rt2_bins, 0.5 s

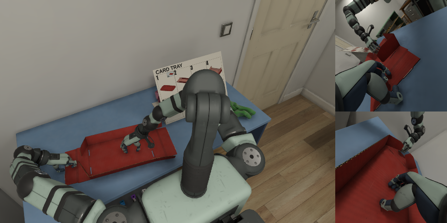R 479 39 14, 0 0 -100, 39 92 0, 40, tips 12 16 104, 17 67 105, 3 69 105, -10 70 102. L 533 332 0, -3 -15 -99, 19 97 -16, 19, tips 13 -18 90, 14 -62 91, 5 -37 63, -8 -34 56. Base. Camera -152 192 911, 62 -34 -71, -48 -88 0

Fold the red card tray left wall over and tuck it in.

0 128 128 128 128 128 128 108 128 128 128 128 128 128 128 128 128 128 128 128 127 120 128 128 128 128 195 128 128 128 128 128 128 128 128 128 128 128 128 128 128 128
